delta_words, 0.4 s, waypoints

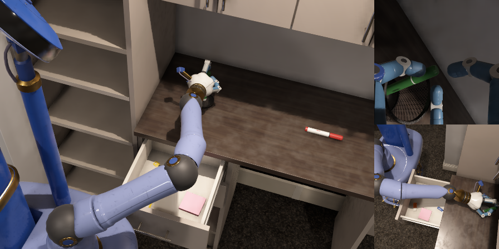R 125 1182 1282, 26 30 92, 87 -48 -10, 32, tips 0 -25 133, 21 12 133, -21 12 132. Camera 2072, 3 75 66, 100 -4 0

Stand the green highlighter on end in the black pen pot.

R left 10 up 42 near 34 open 1t500501500i500500500m500500500
